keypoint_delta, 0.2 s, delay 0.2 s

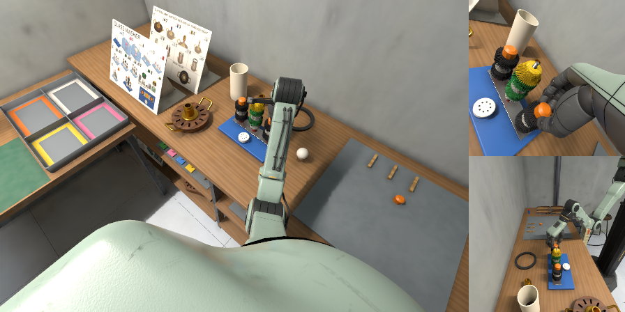R 148 612 590, 0 100 0, 21 0 98, 23, tips 17 35 148, 31 78 150, 8 78 150, -13 48 77. Base. Camera 767, 0 82 57, 100 0 0

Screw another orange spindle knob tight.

R499500502489499525510499470t507512497i499494498m499494498r500500495 B500500500
